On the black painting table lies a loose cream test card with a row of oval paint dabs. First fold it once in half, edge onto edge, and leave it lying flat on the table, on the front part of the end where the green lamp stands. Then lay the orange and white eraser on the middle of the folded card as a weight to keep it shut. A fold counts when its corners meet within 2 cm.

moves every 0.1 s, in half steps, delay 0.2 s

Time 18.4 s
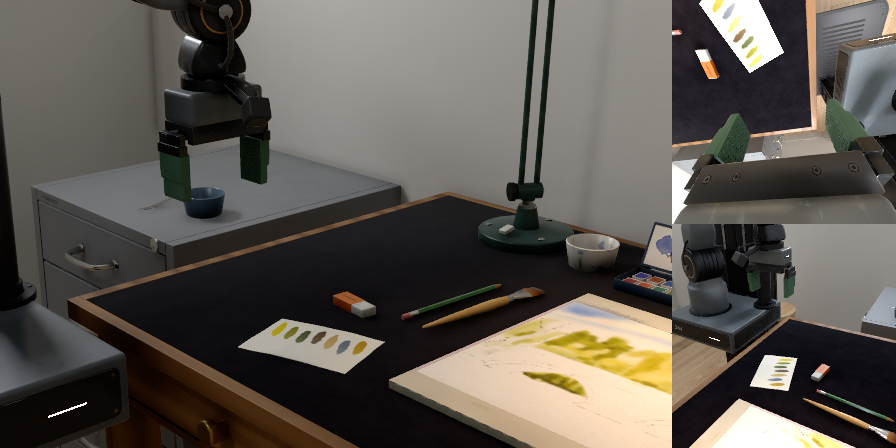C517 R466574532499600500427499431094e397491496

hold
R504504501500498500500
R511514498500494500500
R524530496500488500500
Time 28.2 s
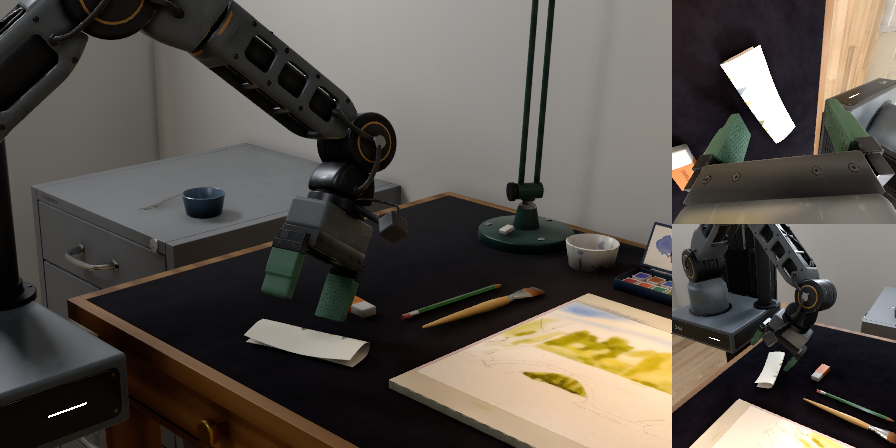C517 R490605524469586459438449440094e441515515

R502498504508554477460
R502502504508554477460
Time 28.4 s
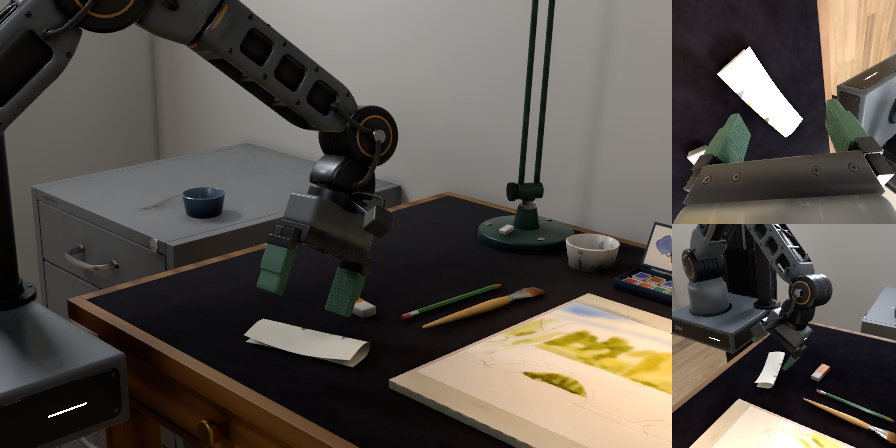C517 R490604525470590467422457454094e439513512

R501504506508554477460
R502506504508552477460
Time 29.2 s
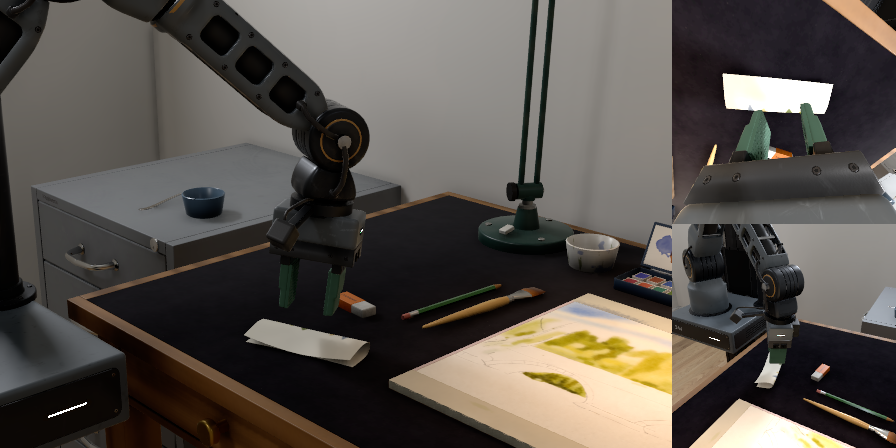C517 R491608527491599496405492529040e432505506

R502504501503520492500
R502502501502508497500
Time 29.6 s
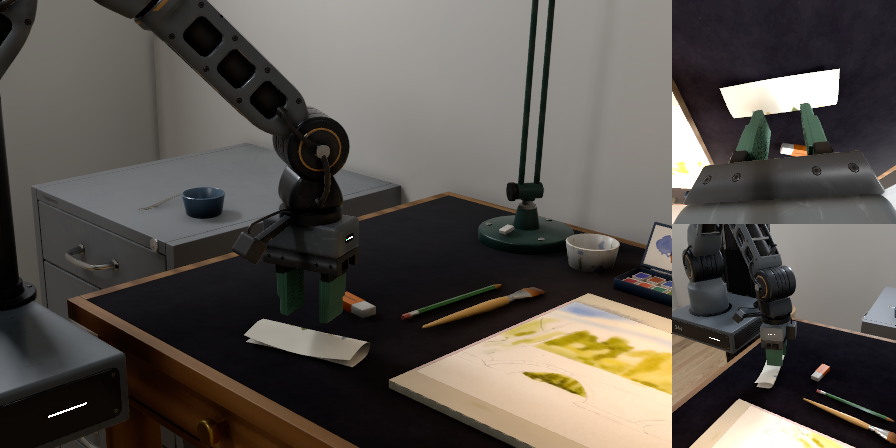C517 R492609527499600500412500548040e431504506

hold
hold
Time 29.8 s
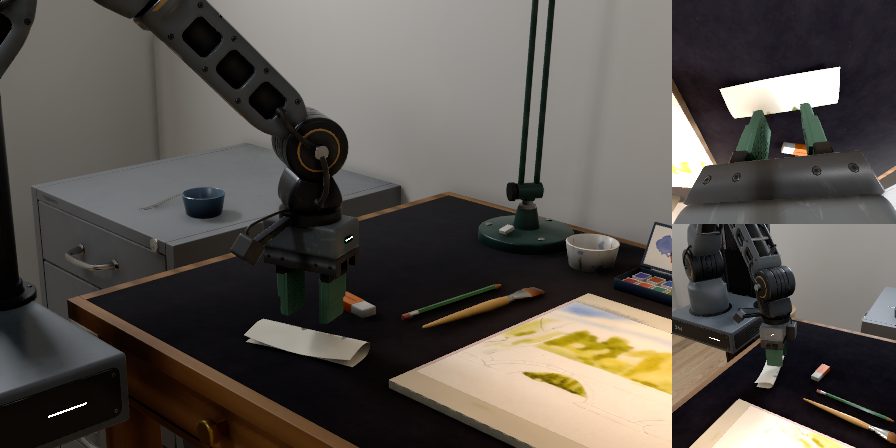C517 R492609527500600500413500549040e431504506

R500510500
R502520501
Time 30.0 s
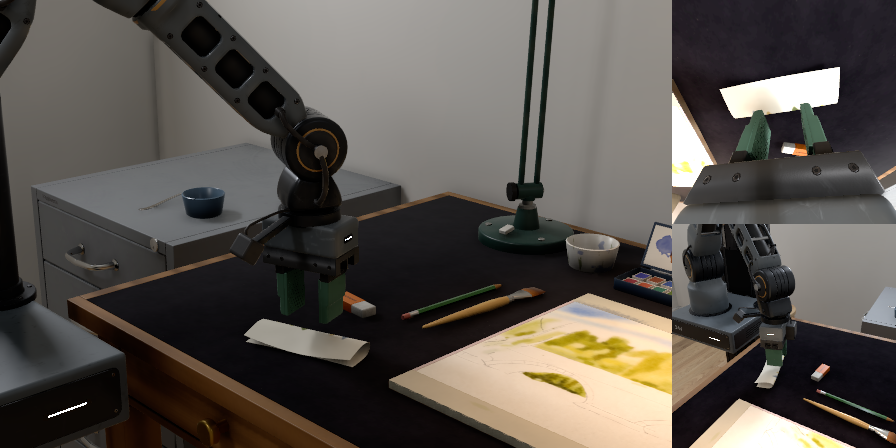C517 R492609527500600500413500549040e431504506

R502526501
R502526501
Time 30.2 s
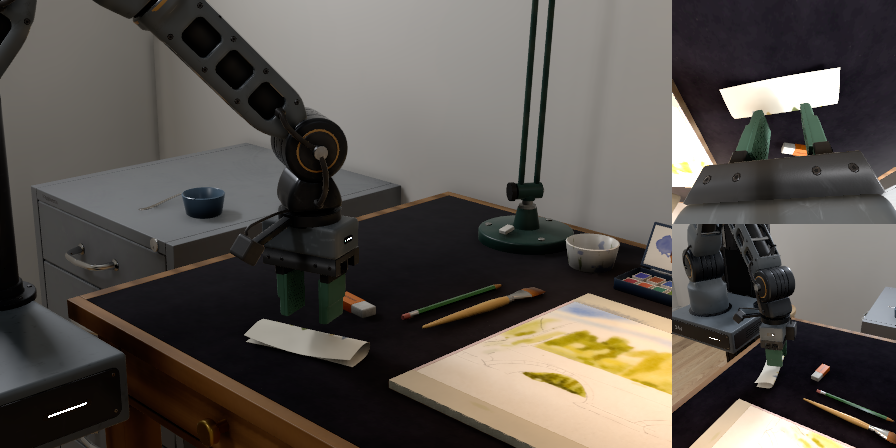C517 R492611527500600500413500549040e432505506

R500526500
R500524500
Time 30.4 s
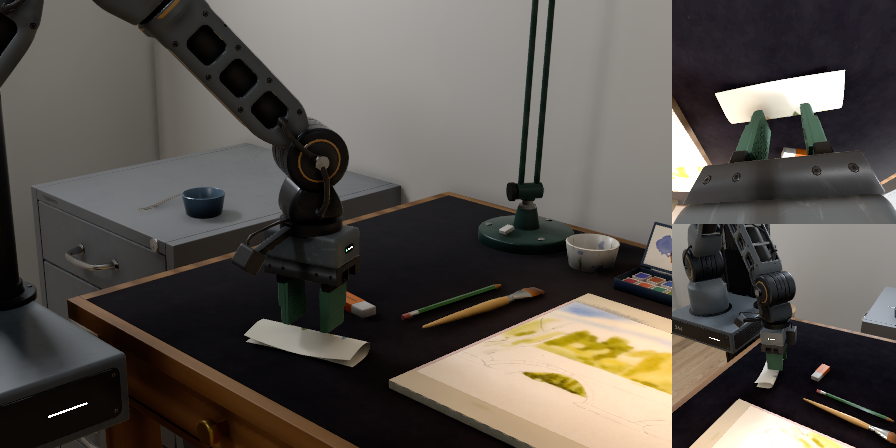C517 R492614527500600500413500549040e434506507

R500522500
R500520500
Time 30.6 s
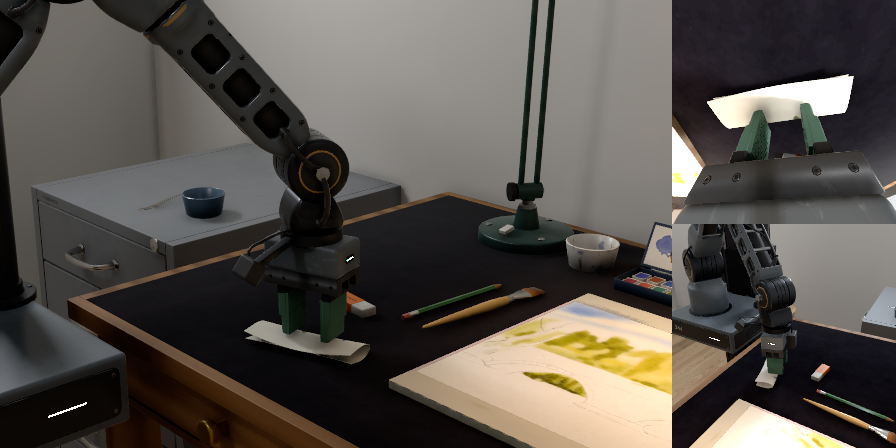C517 R492616527500600500413500548040e435507507

hold
R498514499500500500540
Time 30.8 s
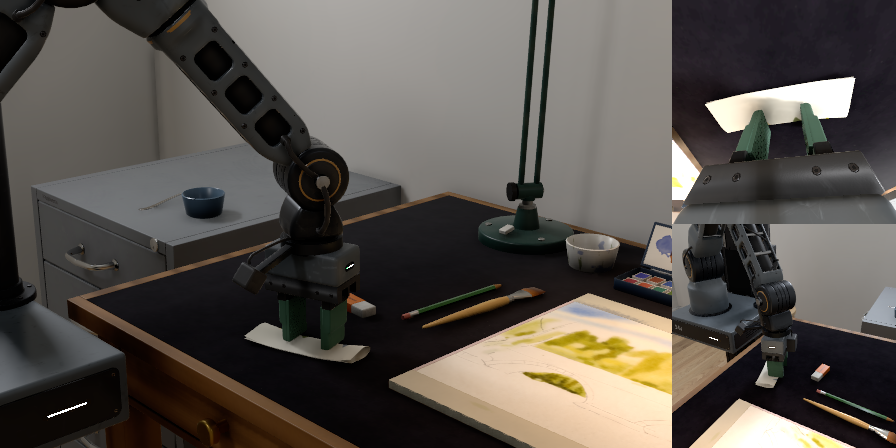C517 R492618528500600500413500548040e436508508

R498512499500500500540
R499512497500500500540
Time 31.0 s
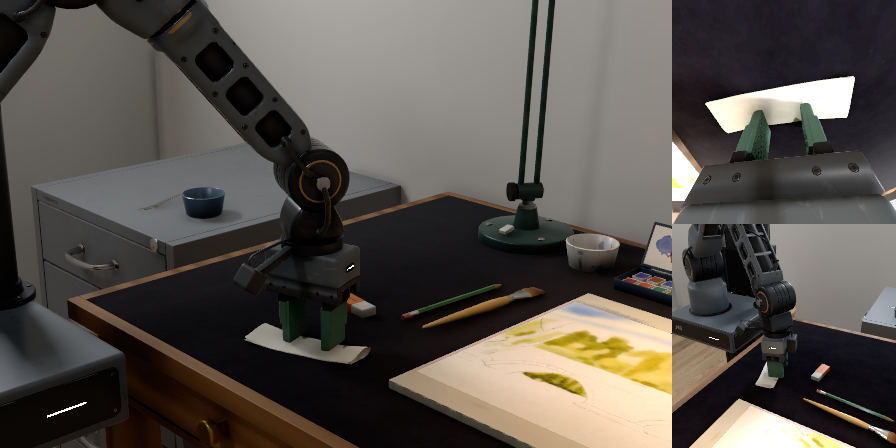C517 R492618528500600500413500548040e435508508

R498514499500500500540
R496514499500500500540
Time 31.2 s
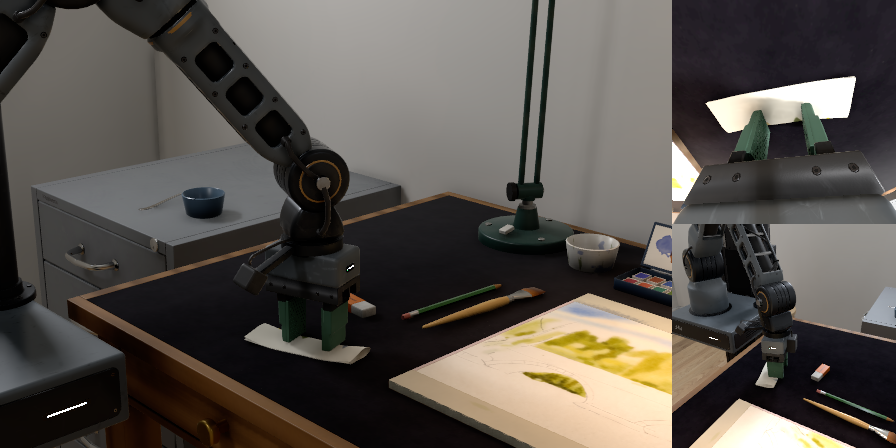C517 R493618527500600500412500548051e436508507

R496514499500500500534
hold
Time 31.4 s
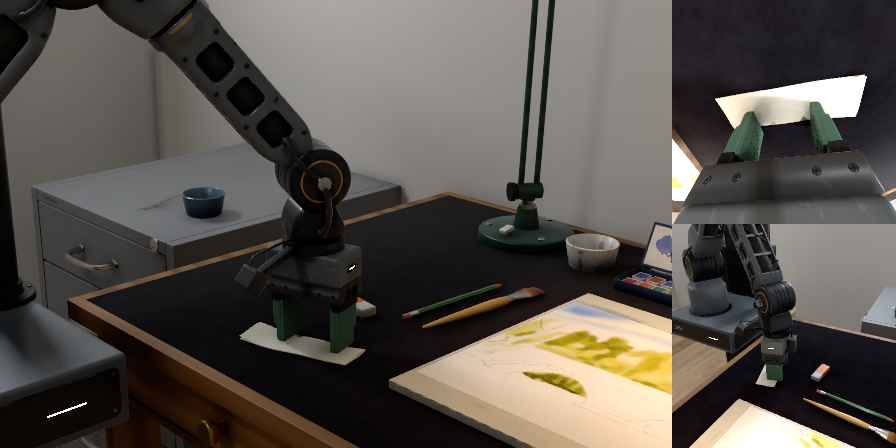C517 R493618527500600500412500548069e436508507

hold
hold
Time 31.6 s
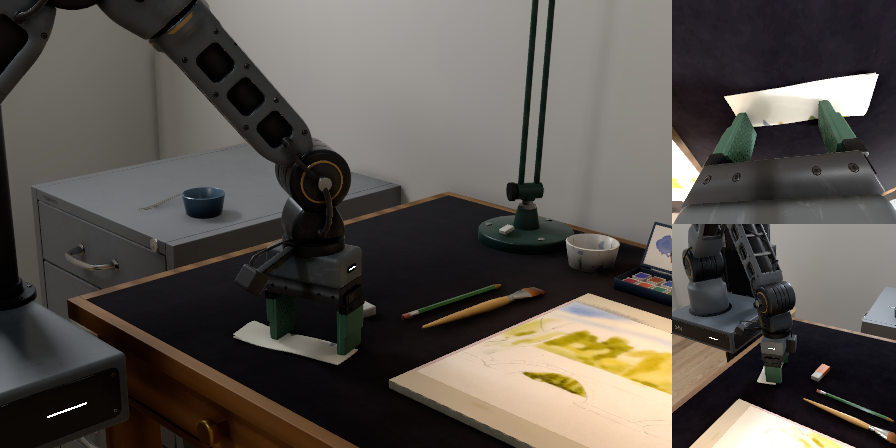C517 R493618527500600500412499548087e436508507

R497512501
R497512501
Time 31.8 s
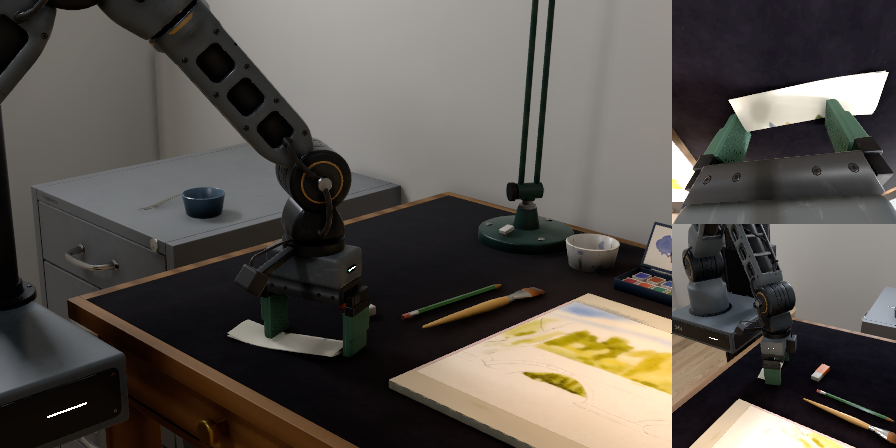C517 R493618527499600501412499548093e436508507

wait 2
R497500501
R499488502
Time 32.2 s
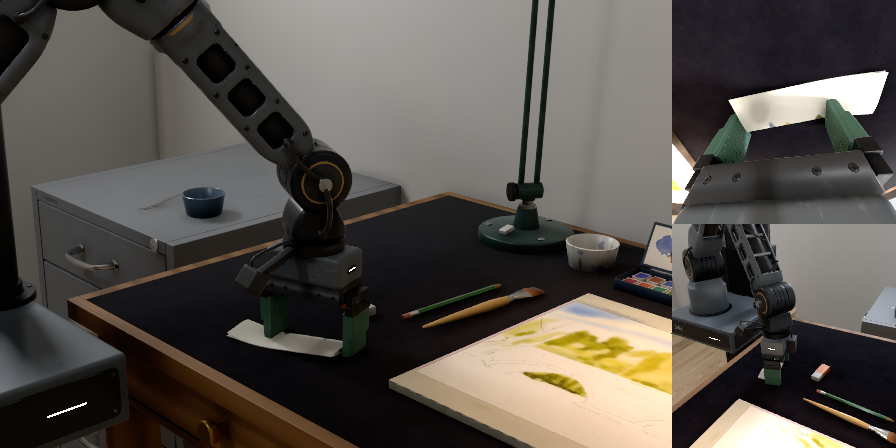C517 R492618527499600501412498548093e436508507

R503470507498494496500
R507456514499484497460
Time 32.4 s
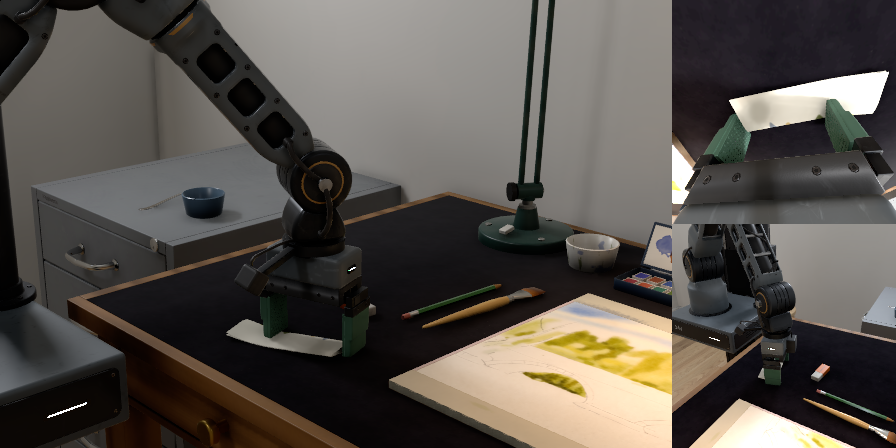C517 R492617527499600501413499548094e435508507

R512462525500466500460
R516474534500452500460
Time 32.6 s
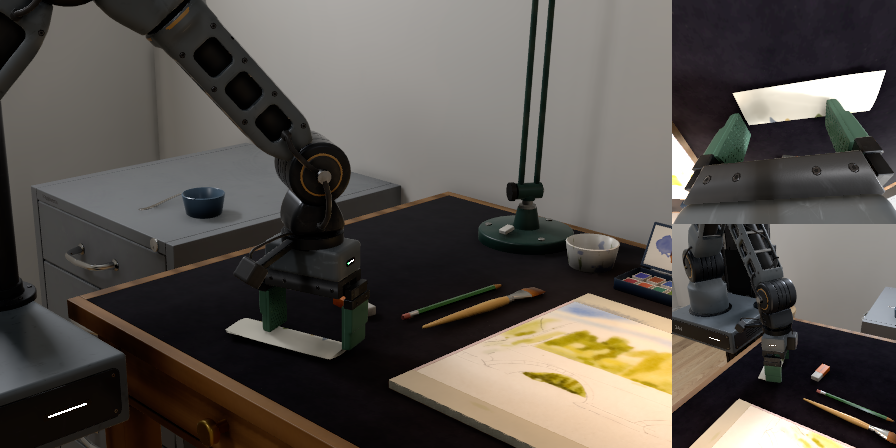C517 R493613528500600500411500545094e433506507

R517484540498446499460
R519486541498446499465
